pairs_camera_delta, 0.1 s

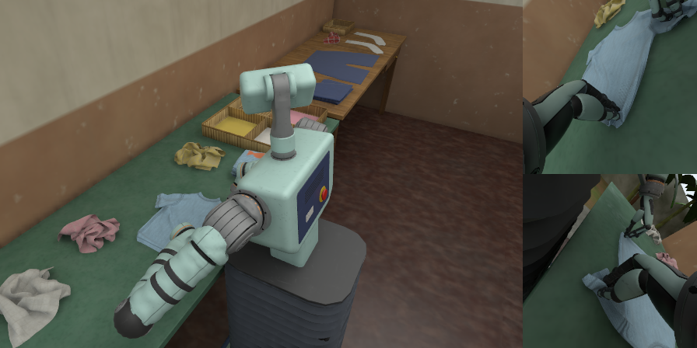R -116 180 1428, -2 80 60, -73 40 -55, 1, tips 13 29 105, 19 42 106, 3 43 106. L -262 273 1291, -2 80 60, 48 54 -69, 0, tips 12 -36 105, 19 -43 106, 3 -41 106. Base. Camera 1016, 2 -80 -60

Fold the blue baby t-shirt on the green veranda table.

R: position x=-1 y=-5 z=-1 rotation rx=-0.6 ry=+0.8 rz=-1.1 grip=-1 thumb thumb_x=+2 thumb_y=+26 thumb_z=-11 index index_x=-4 index_y=-17 index_z=-8 middle middle_x=+1 middle_y=-8 middle_z=-5 | L: position x=-2 y=-3 z=-1 rotation rx=-0.6 ry=-0.1 rz=-0.7 thumb thumb_x=+4 thumb_y=-34 thumb_z=-17 index index_x=-3 index_y=+22 index_z=-11 middle middle_x=+2 middle_y=+12 middle_z=-7 | base forward=+0 left=+0 turn_left=+0.0
